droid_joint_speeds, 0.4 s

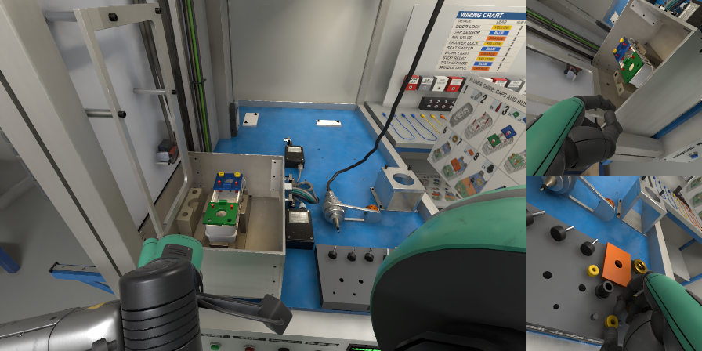R joints -52 -1 54 121 33 -48 13, 86 -557 849, 1 0 -100, 59 -81 0, 8, tips 18 30 107, 18 62 108, 7 44 67, -10 42 60, -21 40 54. L joints 81 15 -91 130 34 -103 68, 319 -63 1073, 26 25 -93, -83 55 -9, 0, tips 33 -78 95, 29 -110 121, 5 -40 64, -10 -37 59, -22 -38 54. Torso joints 364. Base. Head -36 36. Camera 83 -51 1437, 65 -47 -60, -58 -81 2

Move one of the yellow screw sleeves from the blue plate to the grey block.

[-0.15, 0.17, 0.10, 0.31, 0.29, -0.23, -0.05, 0.86, 0.000, -0.004, -0.002, -0.002, 0.009, 0.000, -0.002, 0.000, 0.013, 0.000, 0.000, 0.009, -0.001, 0.000, 0.007, 0.00, 0.00, 0.00, 0.00, 0.00, 0.00, 0.00, 1.00, 0.000, 0.000, 0.000, 0.000, 0.000, 0.000, 0.000, 0.000, 0.000, 0.000, 0.000, 0.000, 0.000, 0.000, 0.000, 0.000, 0.000, 0.000, 0.000, 0.00, 0.00]
